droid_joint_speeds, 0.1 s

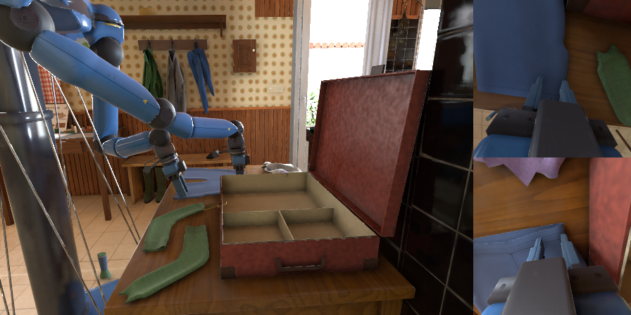R joints -39 48 33 -4 -77 40, 570 168 22, 10 0 -99, 1 -100 0, 36. L joints -33 -20 125 -10 -90 32, 343 93 21, 31 0 -95, 0 -100 0, 36. Torso joints 617. Base. Camera 502 -858 388, 5 97 -24, 100 -6 -2

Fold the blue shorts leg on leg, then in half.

[0.00, 0.04, -0.12, 0.00, 0.08, 0.00, 0.62, 0.00, 0.00, -0.01, 0.00, 0.01, 0.00, 0.62, 0.000, 0.000, 0.000, 0.00]
